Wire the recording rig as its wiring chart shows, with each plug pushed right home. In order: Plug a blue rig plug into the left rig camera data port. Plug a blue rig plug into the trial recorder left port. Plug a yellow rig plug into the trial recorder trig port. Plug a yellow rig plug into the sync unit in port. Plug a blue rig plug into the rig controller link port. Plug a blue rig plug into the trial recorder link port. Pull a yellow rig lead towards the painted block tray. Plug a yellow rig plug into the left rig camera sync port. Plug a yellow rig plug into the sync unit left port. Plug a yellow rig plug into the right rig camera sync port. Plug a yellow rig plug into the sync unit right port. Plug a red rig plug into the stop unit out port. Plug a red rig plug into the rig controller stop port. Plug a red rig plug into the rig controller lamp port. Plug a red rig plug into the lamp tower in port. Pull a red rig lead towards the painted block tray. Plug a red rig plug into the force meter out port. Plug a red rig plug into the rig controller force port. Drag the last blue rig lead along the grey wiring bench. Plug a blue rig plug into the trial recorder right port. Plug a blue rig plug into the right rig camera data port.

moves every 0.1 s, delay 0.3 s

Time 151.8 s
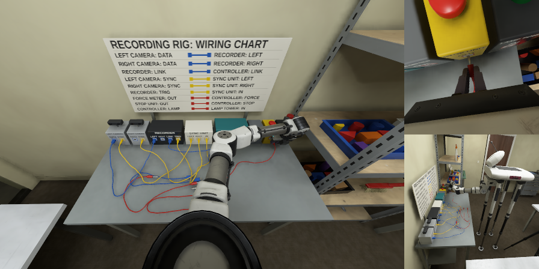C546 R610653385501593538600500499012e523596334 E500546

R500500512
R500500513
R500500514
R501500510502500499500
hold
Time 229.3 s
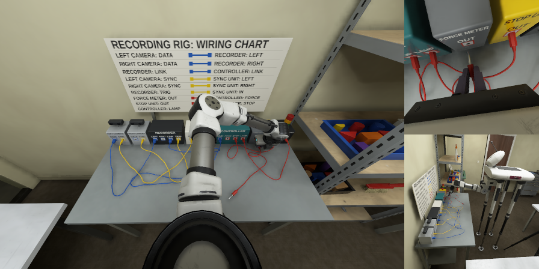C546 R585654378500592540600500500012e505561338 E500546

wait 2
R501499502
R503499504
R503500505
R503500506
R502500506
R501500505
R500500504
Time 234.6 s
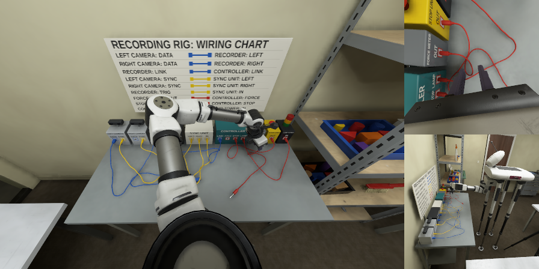C546 R576640364539592510524501403030e472559332 E500546

R486502476500534500500e489516497
R486502476500534501500e492515498
R485502475500533501500e496512499
R485503475499533500500e499510500
R484504476499533500500
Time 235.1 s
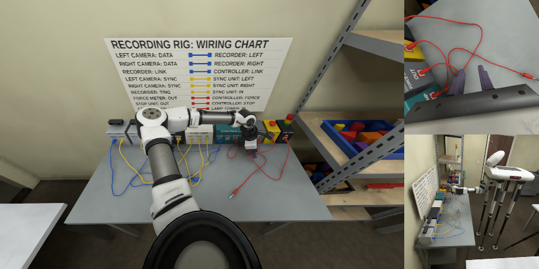C546 R569640352538591487466501406030e463567330 E500546

R485504477500533500500
R485504477500533500500e504505502
R485504477500533501500
R485504478500533501500
R485504479500533500500e506502503
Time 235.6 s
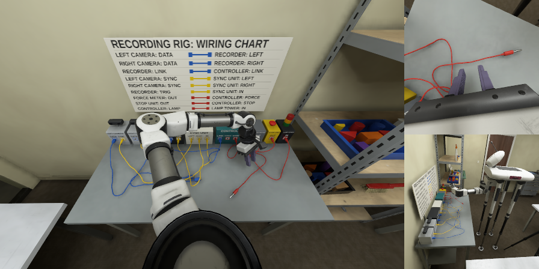C546 R561641339525591468420501440030e462573330 E500546

R486505481500533500500
R486506482500533501500
R487507482500533501500e512501505
R487506484500532500500e510499504
R488506485500532500500e509500504
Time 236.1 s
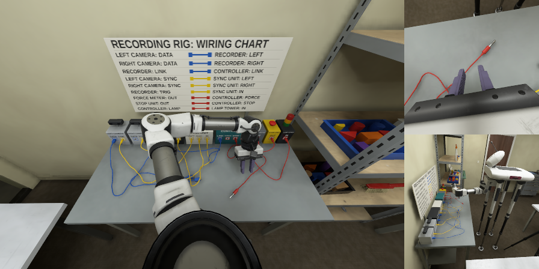C546 R554644329502592460400500495030e465574331 E500546

R489506486500532500500e510500504
R490508486500530501500
R490509488500527501500
R491509489500522500500e507500503
R492511489500518500500e505501502
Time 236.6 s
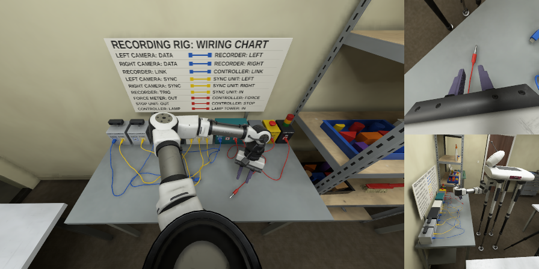C546 R547647321480592465413500550030e470574333 E500546

R494512491500512500500e504502502
R496513494
R498509498500501500500
R499505499
hold
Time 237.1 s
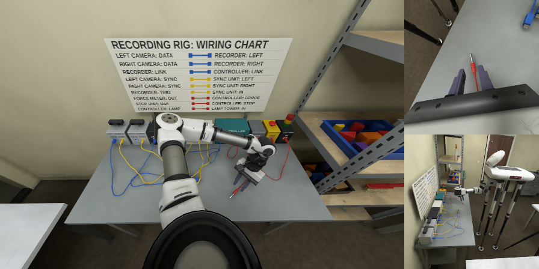C546 R543653315470591473434500575030e473576334 E500546

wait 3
R499508500
R499516500500500501500
R499520501
R500519501
R500516500
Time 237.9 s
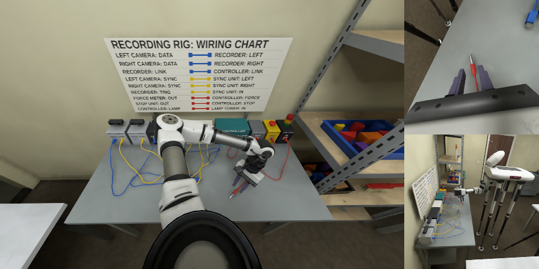C546 R543656315470591473434500575030e473578334 E500546

R500512500e501505500
R500506500e500501500
Re500500500
hold
hold
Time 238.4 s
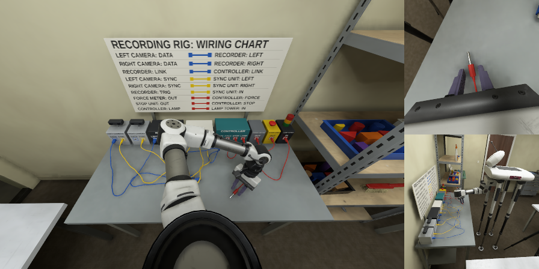C546 R542664315469591473434500575030e475583334 E500546

hold
R500500500499499500470
hold
R500500500500500500500
R500500500
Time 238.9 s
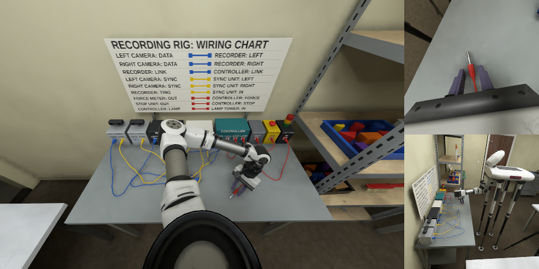C546 R542665315469591473434500575030e475583335 E500546

hold
hold
R500495501
R500485502500499500500
R500477504500494500500e495486499
R500474507500486500500e489485497
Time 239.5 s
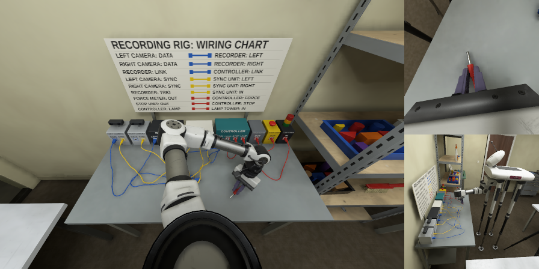C546 R542665315469591473434500575012e475583334 E500546

R500476510500478500500e483488495
R501480512499471500500e479493493
R501485512499468500500
R501488512500467500500
R501491512500467500500e476500489
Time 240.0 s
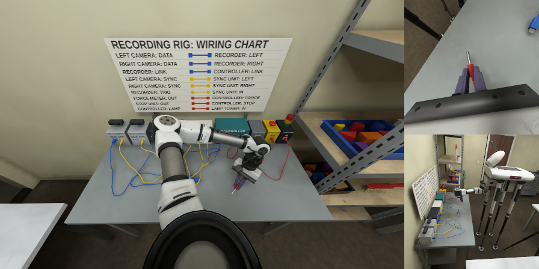C546 R543654318474591468422500562012e470577333 E500546

R501491514500467499500e478497489
R501492515500467499500e479497489
R501493515500467500500e479499488
R501493516500467500500e480498488
R501494517500467500500e481497487
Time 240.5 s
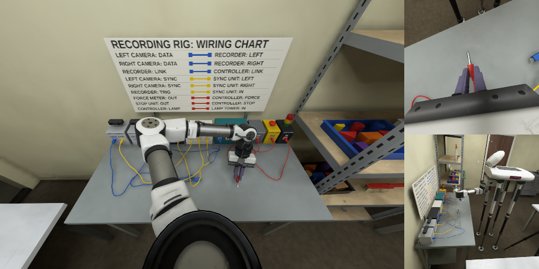C546 R543648324496591459400500509012e459576328 E500546

R501495518501467500500e483496488
R501496519501467500500e483496488
R501496519500467500500e484493488
R500496519500467500500e485492488
R499498520500467500500e487493489
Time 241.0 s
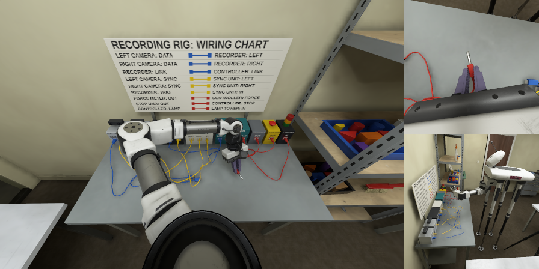C546 R544645333520591464413500451012e449575322 E500546

R500497521500467500500e488491490
R500499520500467500500e493489493
R500501520501467500500e493489493
R499500520501467500500e495486494
R498501520500467500500e499485497
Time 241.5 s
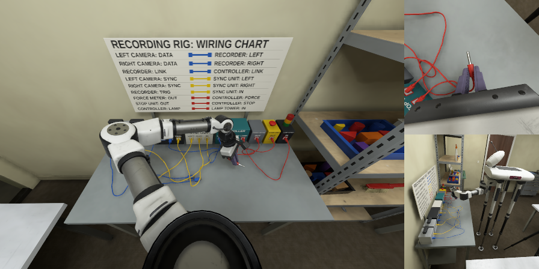C546 R544643343536591481454500411012e443571317 E500546

R498501519500466500500e500485498
R498502519500466500500e505483501
R498503518500467500500
R498503518500467500500
R498503516500466500500
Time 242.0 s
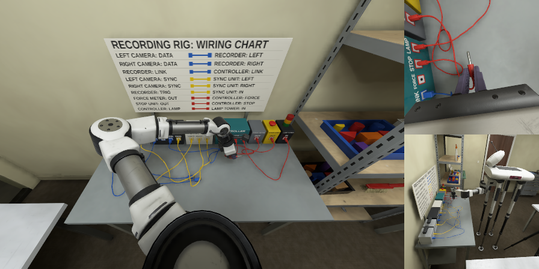C546 R544644353540592505512500401012e441565315 E500546

R498503516500466500500
R497504515500466500500
R497505515500466500500e512503511
R497505514500467500500e514504512
R497506513500467500500e515508513
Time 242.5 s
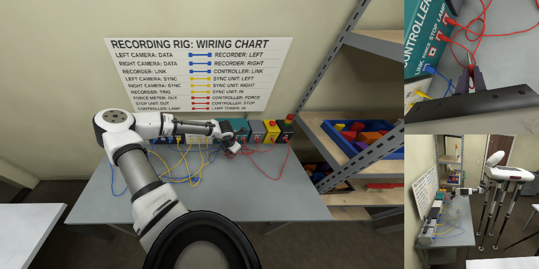C546 R543645362530592526565500424012e445560317 E500546

R497507513500469500500e516510513
R497507513500472500500e515510512
R497508513500477500500e516508511
R498509514500482500500
R499509515500488500500
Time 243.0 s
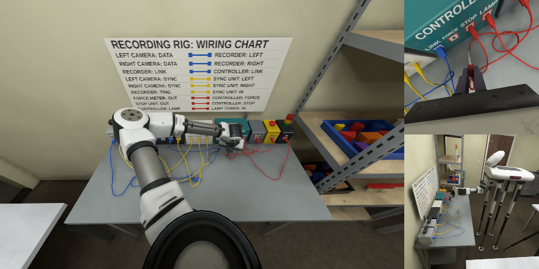C546 R541648369511592538596500472012e453563323 E500546

R499507514500494500500
R500505510
hold
hold
hold
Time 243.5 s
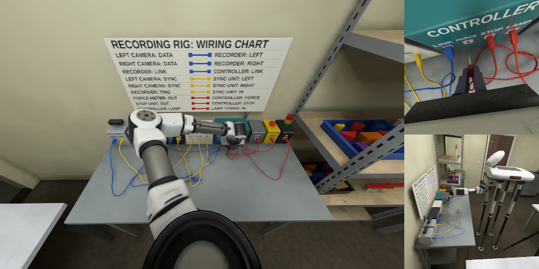C546 R540653376500592540600500500012e459568328 E500546

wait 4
R502500502500499500500
R503500504
R504500505500499500500
R503499506500499500500
R502499506
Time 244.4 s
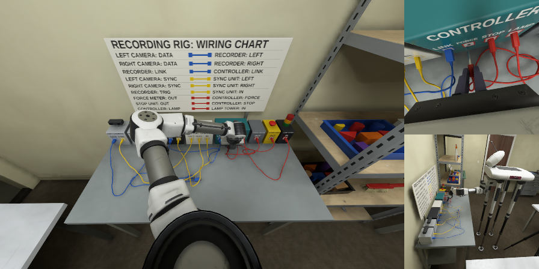C546 R540653378500592540600500500012e459569328 E500546

R501500505
R501500504
R500500505
R500500506
R500500508
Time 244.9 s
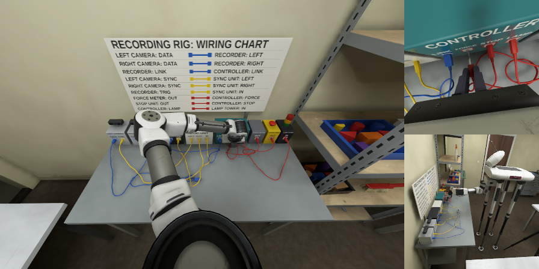C546 R542653380499592540600500501012e461569329 E500546

R500500509
R500500509e502498501
R500500509
R500501511
R501501511
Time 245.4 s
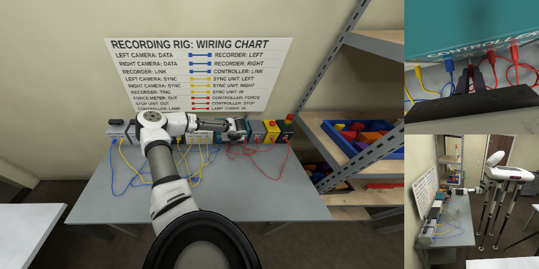C546 R542653384499592540600500501012e462570330 E500546

R500501512
R500501514
R500501515
R500500511
hold
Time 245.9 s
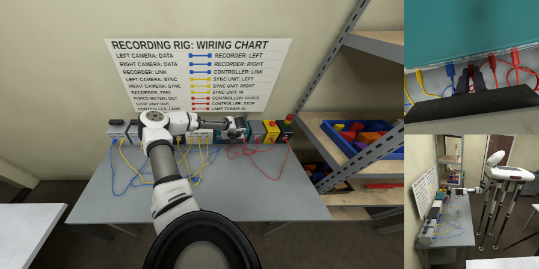C546 R542653387499592538600501501012e464570331 E500546

R500500505
R500500502
hold
hold
R500500502
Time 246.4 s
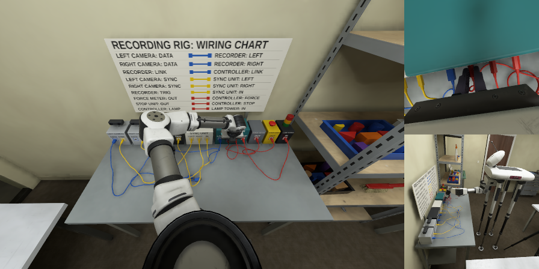C546 R542653389499592538600501501012e464571331 E500546

hold
hold
R500500502501500500512
hold
hold
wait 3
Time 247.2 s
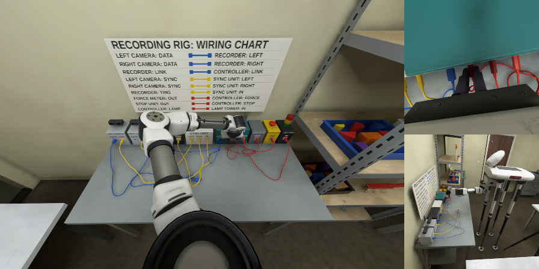C546 R542653389499592539600500501013e464571330 E500546

R499494497
R496484492e492486495
R487476486500504500500e480481488
R474475480499510500500e468477479
R462480476497517500500
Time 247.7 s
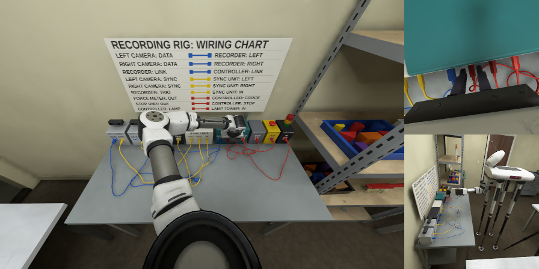C546 R541652388499592540600500501024e463570330 E500546

R455486473496522501500
R450492472496524501500e449488455
R448495472497523501500e452490451
R445498471497522501500e458492449
R445500471497521502500e462494447
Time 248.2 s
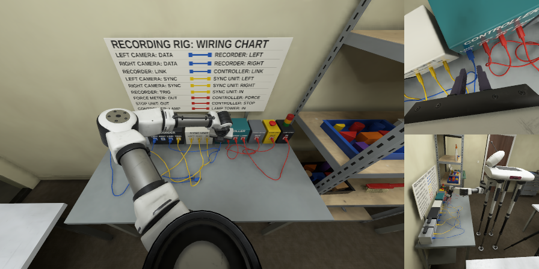C546 R525641377508593536597500476024e446561318 E500546

R444502471497520502500e467498447
R444502471497519502500e471500446
R443503471497519502500e475502446
R443505471497519502500e480503448
R443506472497519502500e484505451
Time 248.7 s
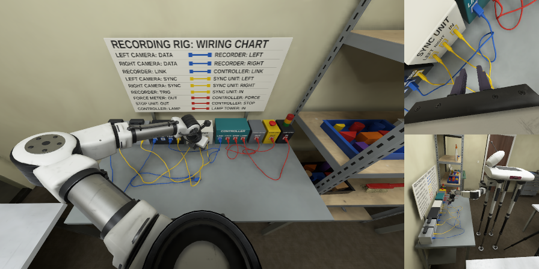C546 R497641362518595526582500442024e425557292 E500546

R443507471498519503500e488506453
R444507471498519503500e490507454
R444508471498519503500e493508458
R444509472498520503500e496507464
R444510471498521503500e498507468
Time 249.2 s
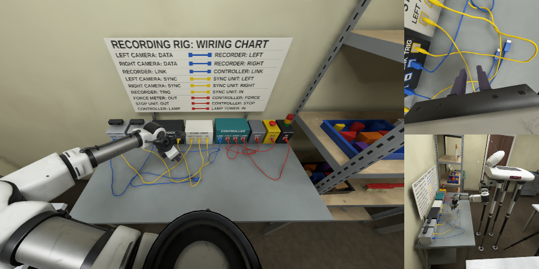C546 R468643348522596516558500419024e415559265 E500546

R446511472499521503500e499508472
R449513473499522503500e499509475
R453514475499522504500e500507482
R458515478499520504500e500508485
R465516482500515503500e500509488
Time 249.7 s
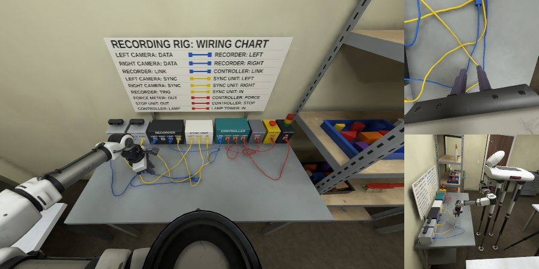C546 R440648333522597506526500403024e412563246 E500546

R472516485500511502500e500509493
R481516490500507501500e500507496
R489513495
R495509497
hold
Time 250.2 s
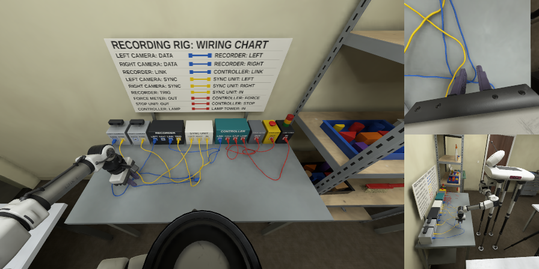C546 R422656323518598500498500400024e412568238 E500546

hold
R500500501
hold
hold
hold
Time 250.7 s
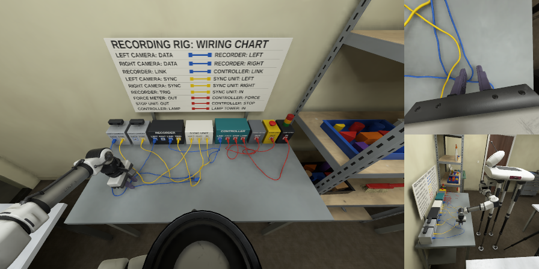C546 R420659322518598500497500400024e412570238 E500546

R500506500
R500512501
R500515501
R500513501
R500510500
R500507501500500501500
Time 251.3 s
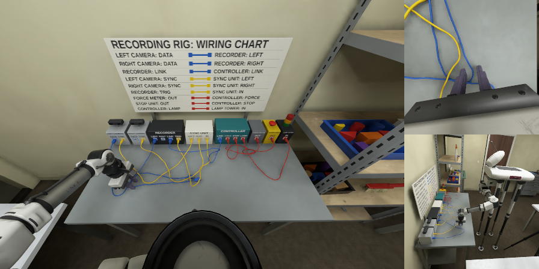C546 R420662323518598500497500400024e412571238 E500546

R500504501
hold
R500501500
hold
hold
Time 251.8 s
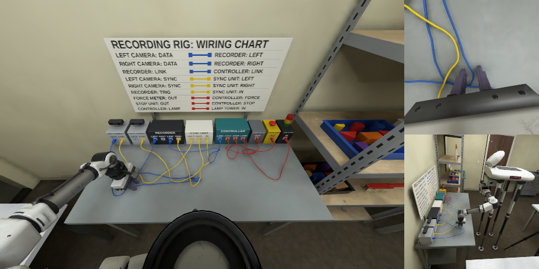C546 R420666323517599499497500400024e412574239 E500546

R500501500500500500476
hold
hold
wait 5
R501495502
R502485502e501489500
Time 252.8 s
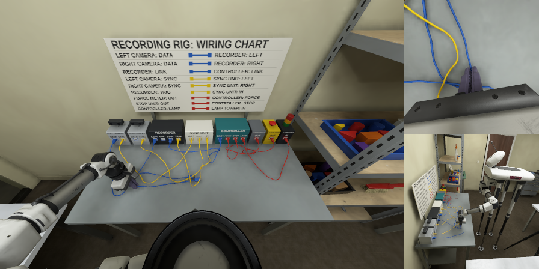C546 R420666323517599499497500400003e412574239 E500546

R504472502e501482499
R507461504e502477498
R510450507e502474500
R514446508e504471501
R516439510e505467503
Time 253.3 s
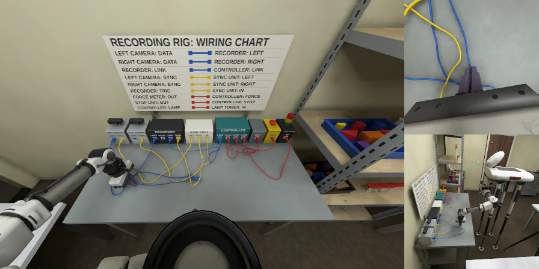C546 R420659323517599499497500400003e412569239 E500546

R517438511e506468505
R518436512500500499500e507469506
R518437512e507472507
R518437511500498499500e504485507
R518437511500496499500e501494509
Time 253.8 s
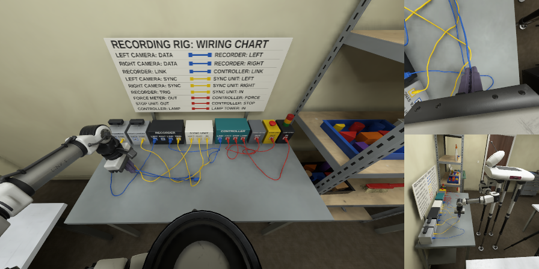C546 R427632328516599500497500400003e414555239 E500546

R517438511500493499500e501495511
R516437511499490500500e506482513
R514438511499488500500e506483514
R513439510500486500500e505487514
R511444508500485499500e503493515
